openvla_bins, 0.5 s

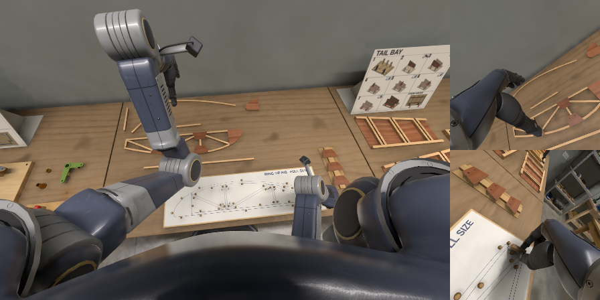R 366 187 662, 5 48 87, 100 -6 -3, 0, tips 15 37 124, 16 55 126, 7 44 66, -10 42 58, -21 41 53. L -153 -190 504, 0 46 89, 10 89 -45, 96, tips 15 12 123, 21 -106 124, 4 -106 125, -13 -107 122, -28 -104 102. Base. Head -6 63. Camera 716, 0 -45 -89

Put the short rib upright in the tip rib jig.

128 131 131 128 128 128 0 128 128 128 128 128 128 128 128 128 128 128 128 128 128 128 128 128 128 128 128 128 255 128 128 128 128 128 128 128 128 128 128 128 128 128 128 128 128 128 128 128 128
